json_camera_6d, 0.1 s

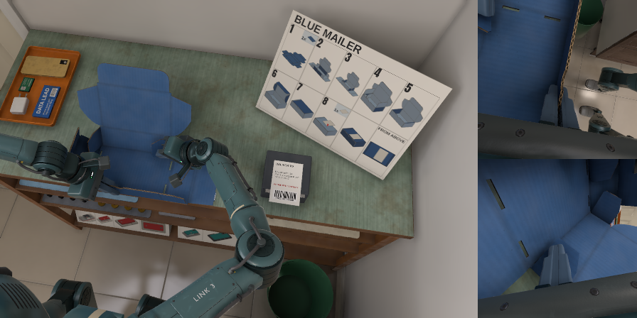R -212 -15 1037, -72 0 70, -64 -40 -66, 0. L -328 81 999, 41 40 82, -16 91 -37, 3. Base. Camera 984, 1 -40 -92
{"right": {"position": [-0.212, -0.015, 1.037], "rotation": [-0.280, 0.918, -0.282, -0.640, -0.398, -0.658], "gripper": 0.000}, "left": {"position": [-0.328, 0.081, 0.999], "rotation": [0.898, -0.025, -0.440, -0.157, 0.914, -0.373], "gripper": 0.003}, "base": [0.000, 0.000, 0.000]}

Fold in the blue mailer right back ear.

{"right": {"position": [-0.211, -0.014, 1.038], "rotation": [-0.281, 0.917, -0.281, -0.640, -0.398, -0.657], "gripper": 0.000}, "left": {"position": [-0.328, 0.082, 0.999], "rotation": [0.897, -0.024, -0.442, -0.161, 0.912, -0.377], "gripper": 0.000}, "base": [0.000, 0.000, 0.000]}
